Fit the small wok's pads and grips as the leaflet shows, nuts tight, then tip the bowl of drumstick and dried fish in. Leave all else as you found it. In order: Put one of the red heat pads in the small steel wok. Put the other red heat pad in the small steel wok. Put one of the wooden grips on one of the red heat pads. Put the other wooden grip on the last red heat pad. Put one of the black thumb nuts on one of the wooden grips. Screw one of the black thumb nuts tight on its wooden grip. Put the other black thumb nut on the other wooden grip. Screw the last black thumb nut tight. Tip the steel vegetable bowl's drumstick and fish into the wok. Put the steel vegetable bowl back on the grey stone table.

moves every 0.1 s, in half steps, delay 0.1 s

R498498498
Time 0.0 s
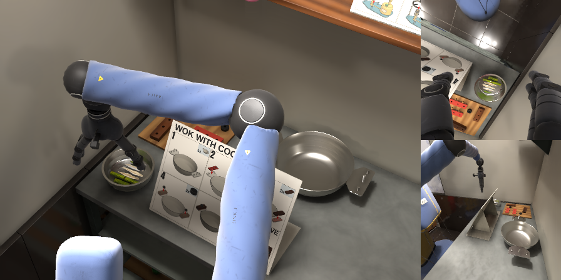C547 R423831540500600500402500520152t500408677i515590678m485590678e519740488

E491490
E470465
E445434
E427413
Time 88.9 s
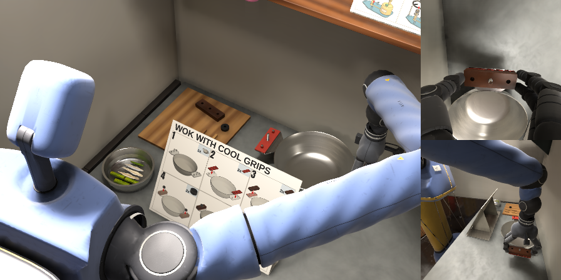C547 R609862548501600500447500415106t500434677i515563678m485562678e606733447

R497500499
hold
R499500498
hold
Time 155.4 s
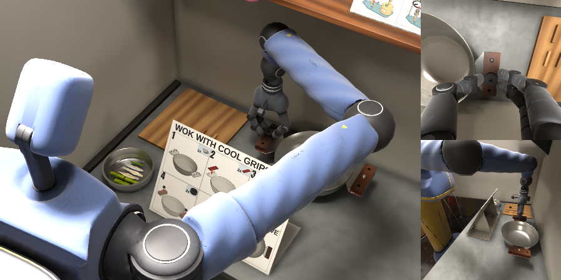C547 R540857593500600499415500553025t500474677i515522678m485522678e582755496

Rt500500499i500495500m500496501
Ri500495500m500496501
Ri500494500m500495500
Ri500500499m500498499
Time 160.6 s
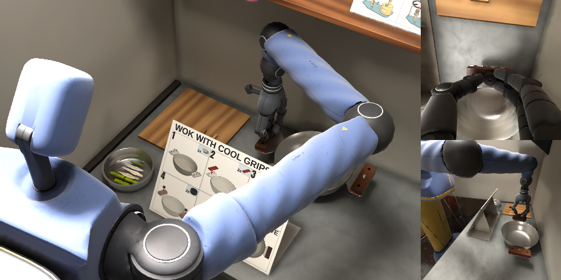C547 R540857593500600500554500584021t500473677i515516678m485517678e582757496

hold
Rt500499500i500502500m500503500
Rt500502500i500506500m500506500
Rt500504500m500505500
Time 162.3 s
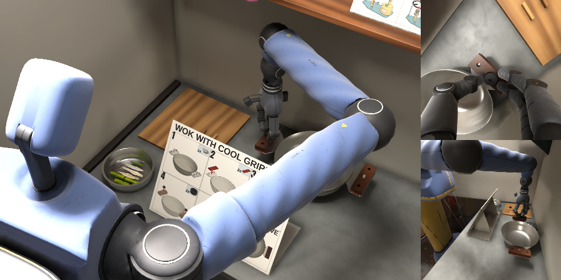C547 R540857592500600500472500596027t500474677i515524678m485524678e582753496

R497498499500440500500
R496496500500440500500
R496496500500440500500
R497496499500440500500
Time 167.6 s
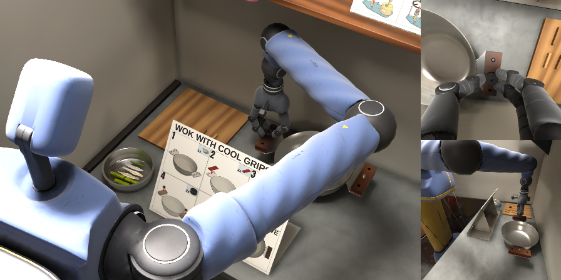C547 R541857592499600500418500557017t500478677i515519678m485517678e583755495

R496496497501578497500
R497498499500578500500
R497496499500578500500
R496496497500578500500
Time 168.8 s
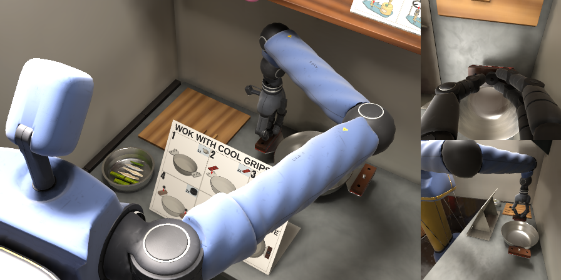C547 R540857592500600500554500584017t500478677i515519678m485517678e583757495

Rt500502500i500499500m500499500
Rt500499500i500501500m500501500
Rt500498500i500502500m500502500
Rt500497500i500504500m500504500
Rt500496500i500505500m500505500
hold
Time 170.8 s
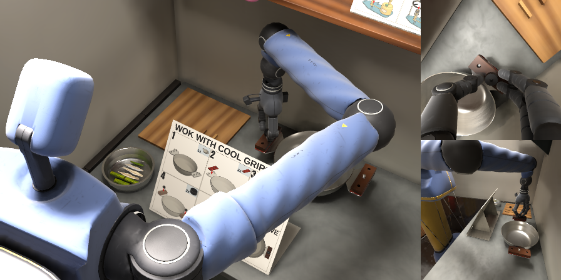C547 R540857592500600499484501599027t500474677i515524679m485524679e582754496

R497498499500440500500
R497496499500440500500
R497496499500440500500
R499496498500440500500
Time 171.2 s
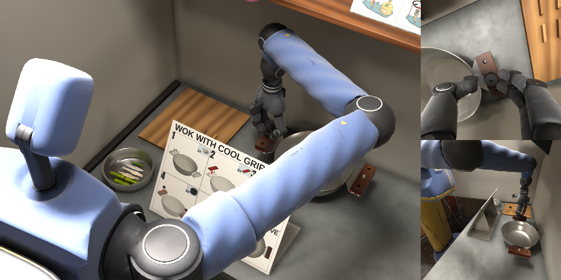C547 R540858592500600499441501581027t500474677i515524679m485524679e582752496

R499496498500440500500
R497496499500440500500
R497498499501440502500
R497498499501440502500
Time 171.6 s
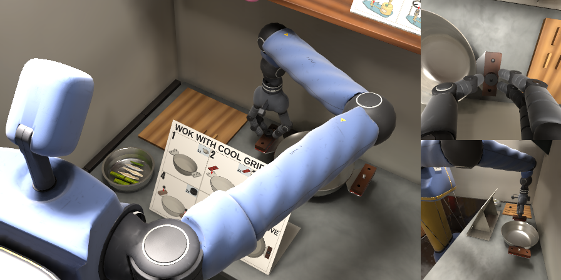C547 R540857592500600499411500546027t500474677i515524679m485524679e582750496

R498498496500440500500
R496496497502440499500
R496496500502442499500
R497496499500442500500
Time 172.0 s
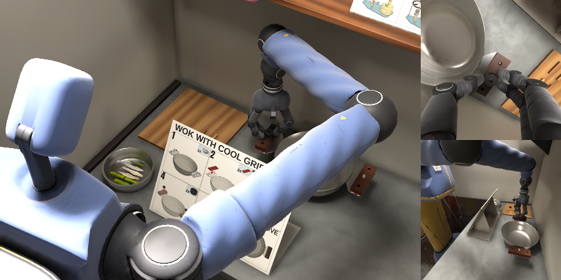C547 R540857592500600500400500501027t500474677i515524679m485524679e582748496

R497498499500440500500
R497496499500440500500
R497496499500440500500
R497496499500440500500
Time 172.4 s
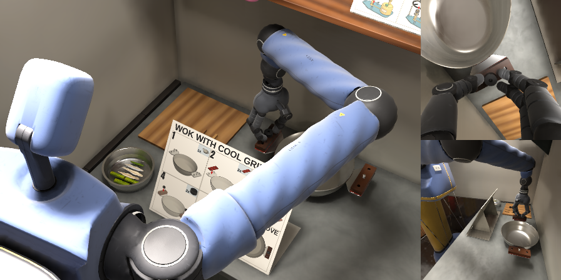C547 R540857592500600499410500456028t500474677i515524679m485524679e581745496

R497496499500440500500
R497496499500440500500
R496498497500446500500
R497498499500468500500
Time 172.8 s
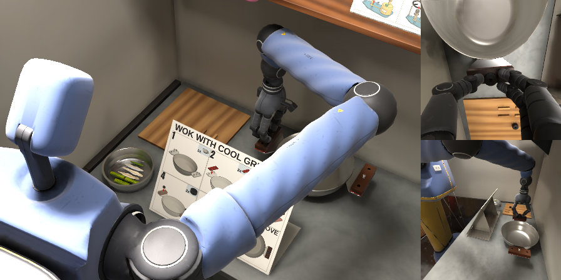C547 R540857592500600499439499421028t500474677i515524679m485524679e581742497

hold
hold
hold
hold
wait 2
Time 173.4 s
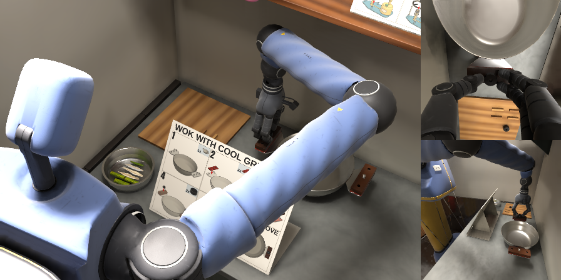C547 R540858592500600499446499416028t500474677i515524679m485524679e581741497

Rt500505500i500494499m500494499
hold
Rt500499500i500494500m500494500
Rt500499500i500495500m500495500
Ri500495500m500499500
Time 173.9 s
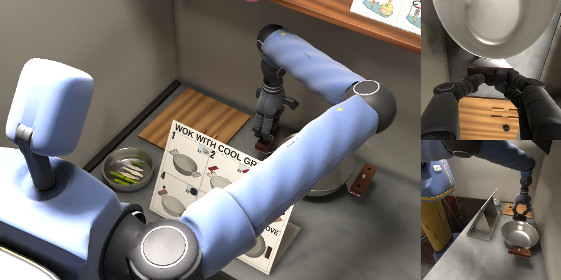C547 R540858592500600499446499416021t500475677i515519678m485519678e581741497

Ri500495500m500501500
Rt500502499i500499499m500498499
Rt500505498i500497498m500495498
Ri500498499m500496499
hold
hold
Rt500504499i500497499m500496499
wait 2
R497496499500508500500
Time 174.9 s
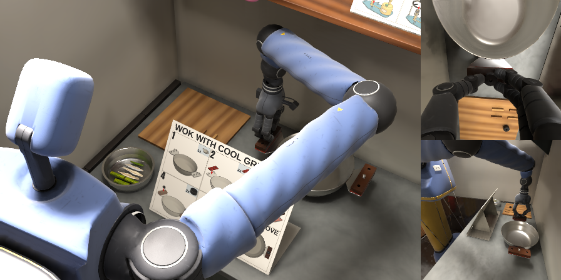C547 R540858592500600499446499416019t500475676i515516678m485517678e581741497

R497496499500536500500
R497496499502564499500
R497496499502576499500
R496496497499578498500t500505499i500496499m500495499
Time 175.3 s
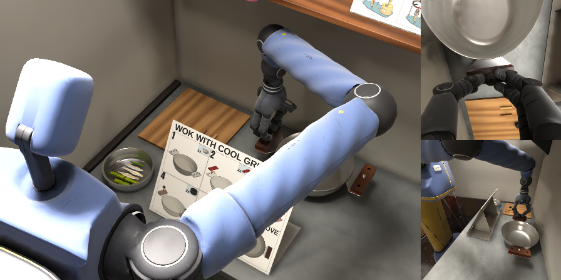C547 R540858592500600500426499433019t500476676i515516678m485517678e581744496

R497498499499578498500t500506498
R497498499500578500500m500495498
R497496499500578500500
R499498498500578500500
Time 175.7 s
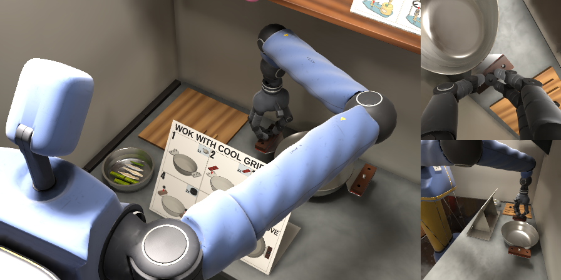C547 R540857592499600500400499494018t500476676i515516678m485517678e582750496

R497498499499576498500
R497496499499578498500
R497496499500578500500
R497496499500578500500
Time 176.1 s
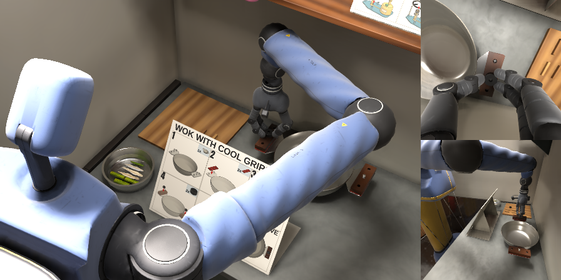C547 R540858592500600499410500545018t500476676i515516678m485517678e582754495

R497496499499578498500
R497496499499578498500
R497496499501576497500
R497496499502576499500
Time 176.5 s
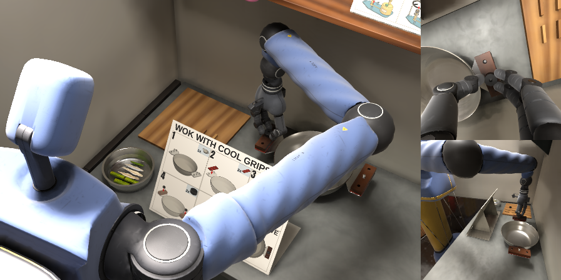C547 R540858592500600499451500587018t500476676i515516678m485517678e582757495

R497496499500578500500
R499498498500578500500
R497498499499578498500
R497496499500578500500
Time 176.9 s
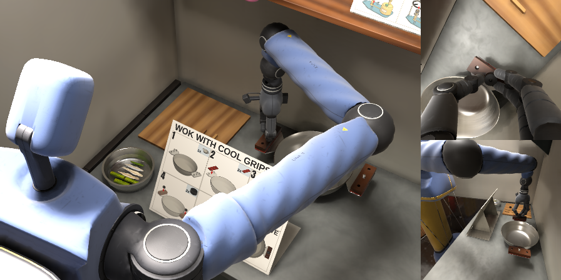C547 R540858592500600500508500600018t500476676i515516678m485517678e582757495

R497496499500570500500
R499496498500542500500
hold
Rt500505499m500496499
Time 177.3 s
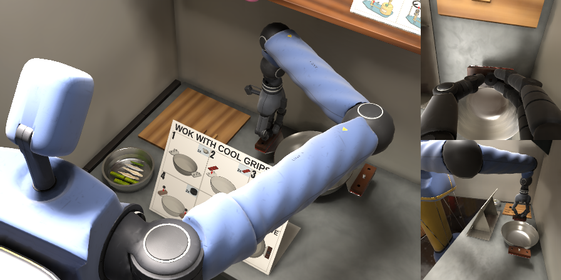C547 R540858593500600500554500584018t500476676i515516678m485517678e582757495

Rt500504499i500497499
Rt500503499i500498499m500498499
Rt500501500i500499500m500499500
Rt500499500i500501500m500501500
Rt500498500i500502500m500502500
Rt500497500i500504500m500504500
hold
R497498499t500499500
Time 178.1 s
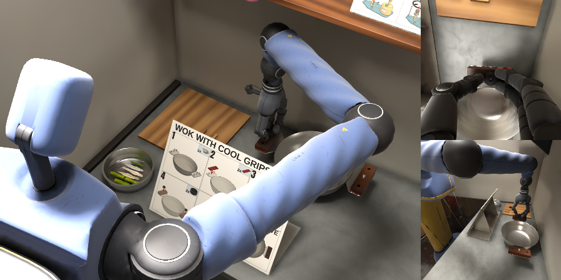C547 R540858593500600500554500584024t500473677i515519678m485520678e582757495

Rt500502500i500505500m500503500
Rm500503500
hold
hold
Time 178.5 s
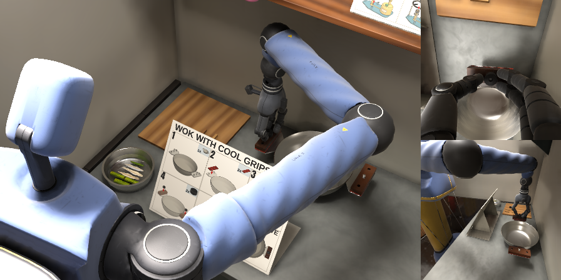C547 R540858593500600500554500584027t500474677i515523678m485523678e582757495

R497496499500494500500
R497496499500472500500
R496496497500450500500
R496496497500442500500
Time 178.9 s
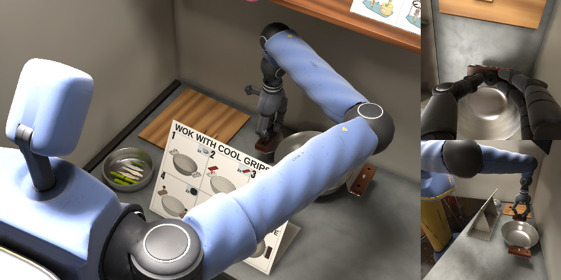C547 R540858593500600500546501589028t500474677i515524678m485524678e582757495

R497496499500440500500
R497498499500440500500
R499498498500440500500
R500496500500440500500
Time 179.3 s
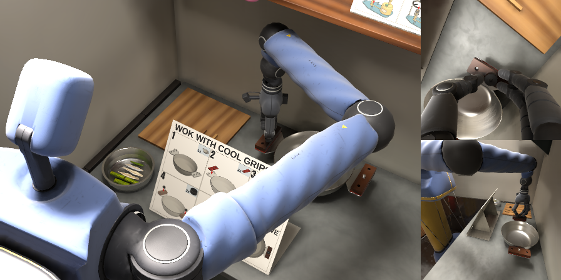C547 R540858592500600499496501600027t500474677i515524678m485524678e582755496

R498496501500440500500
R497498499500440500500
R496498497500440500500
R497496499500440500500
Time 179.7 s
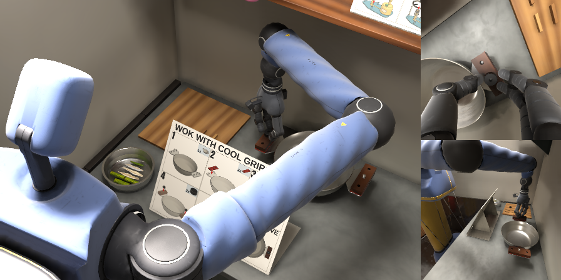C547 R540858592500600499451501587027t500474677i515524678m485524678e582753496

R497496499500440500500
R498496496500440500500
R498496496500440500500
R497496499501440502500
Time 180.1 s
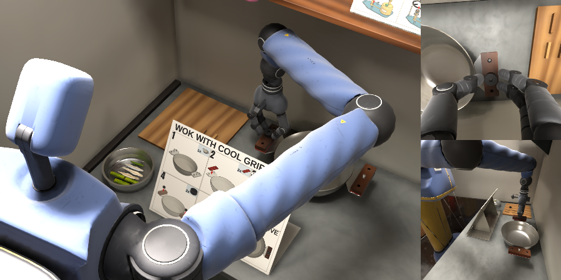C547 R540858592500600499417500556027t500474677i515524678m485524678e582750496

R496498500501440502500
R497498499500440500500
R497496499500440500500
R497496499500442500500
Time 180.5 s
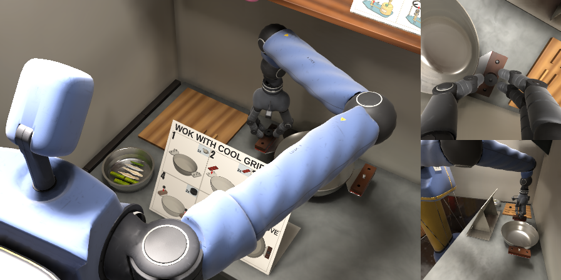C547 R540858592499600499402500518027t500474677i515524678m485524678e582749496

R497496499500442500500
R497496499500440500500
R497496499502440499500
R496498497502440499500
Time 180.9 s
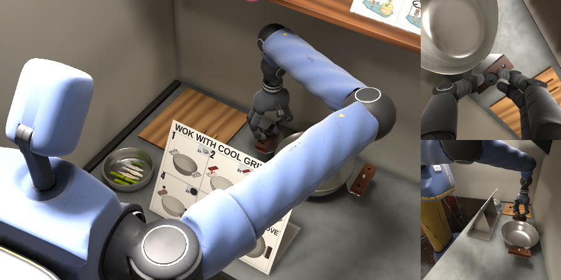C547 R540858592500600499404499473027t500474677i515524678m485524678e581746497

R496498497500440500500
R497496499500440500500
R498496501500440500500
R497498499500446500500
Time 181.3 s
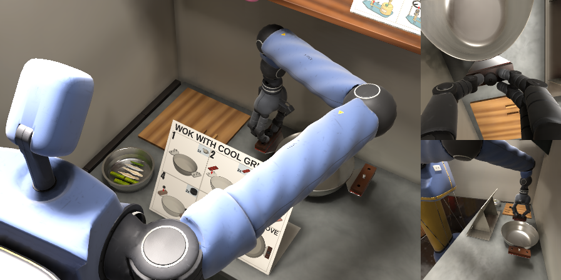C547 R540858592500600499426500433027t500474677i515524678m485524678e581743497

R497496499500468500500
R497496499
hold
hold
